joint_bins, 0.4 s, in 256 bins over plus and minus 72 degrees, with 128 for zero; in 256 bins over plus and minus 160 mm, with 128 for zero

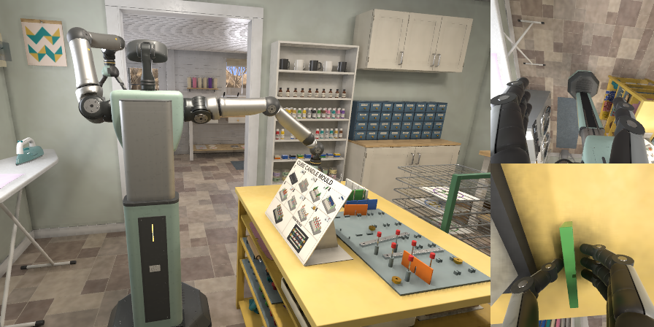R joints 42 102 -121 54 -17 45 -14, 21 -860 865, 0 0 -100, 7 100 0, 25, tips 0 -22 145, 23 21 146, 0 21 147, -23 21 146. L joints 159 14 -146 82 -84 67 -144, 509 228 1363, 0 0 -100, 0 -100 0, 126, tips 0 76 145, 23 -74 147, 0 -74 147, -23 -74 147. Torso joints 784. Base. Camera -1389 -95 1432, 93 -24 -26, -24 -97 3

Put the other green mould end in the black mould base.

128 128 128 128 128 128 128 30 128 132 128 128 125 128 128 124 128 128 125 128 128 128 128 128 128 128 128 255 128 128 128 128 128 128 128 128 128 128 128 128 128 128 128 128
